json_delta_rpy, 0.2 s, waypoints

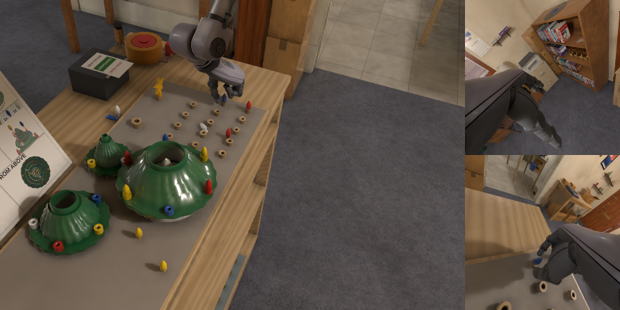R -68 -426 900, 0 1 -100, -86 50 0, 13, tips 15 27 125, 22 66 125, 5 44 74, -11 40 66, -27 37 59. L 488 386 1466, 0 0 -100, -100 0 0, 96, tips 15 12 123, 26 -105 124, 5 -106 125, -16 -106 122, -40 -102 103. Base. Camera 702 97 1614, -60 -38 -71, -59 81 7

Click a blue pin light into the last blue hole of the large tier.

{"right": {"position": {"x": -0.3, "y": -0.2, "z": -0.6}, "rotation": {"roll": -0.2, "pitch": 0.0, "yaw": 0.0}, "grip": 0.09, "thumb": {"thumb_x": 0.0, "thumb_y": 5.0, "thumb_z": 0.0}, "index": {"index_x": 0.0, "index_y": -3.0, "index_z": 1.0}, "middle": {"middle_x": 0.0, "middle_y": 0.0, "middle_z": -0.4}, "ring": {"ring_x": -0.1, "ring_y": 0.0, "ring_z": -0.4}, "little": {"little_x": -0.3, "little_y": -0.1, "little_z": 0.1}}, "left": {"position": {"x": -0.2, "y": -0.2, "z": -0.6}}, "base": {"forward": 0.3, "left": -0.2, "turn_left": 0.0}}
